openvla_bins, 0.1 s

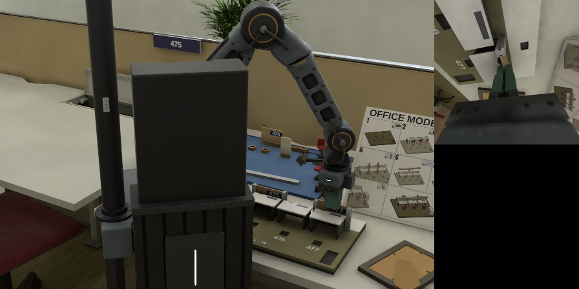R 299 152 1505, -1 92 39, 51 -33 79, 2. Base. Camera 812, 0 -92 -39

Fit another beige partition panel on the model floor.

129 130 128 128 128 128 0 128 128 128
